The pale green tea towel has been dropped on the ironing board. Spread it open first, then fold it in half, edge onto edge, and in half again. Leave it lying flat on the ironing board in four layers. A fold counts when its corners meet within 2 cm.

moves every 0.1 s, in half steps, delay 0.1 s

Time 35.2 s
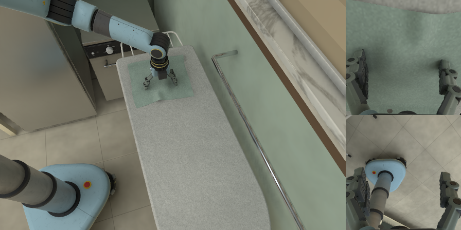C561 R443650187500600500453501412104e376619221 L499694388500600500404500472104e425611397

L529502402
L532502396
L532502393
L532502393
L531502391
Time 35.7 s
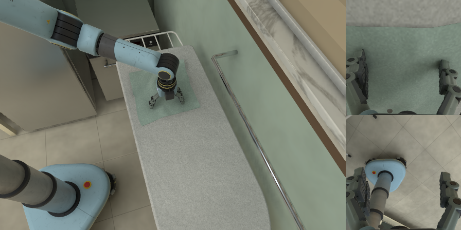C561 R443650187500600500453501412104e376619221 L507694363499600500404499472104e432618377

L531504391
L531504391
L532504393
L532504393
L530506397
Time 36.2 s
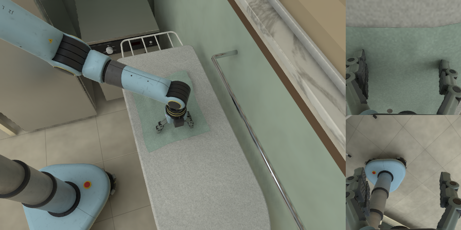C561 R443650187501600500453501412104e376619221 L515693336499600500404500472104e441617354

L527504408
L521506421
L516506437
L514502452
L507484473
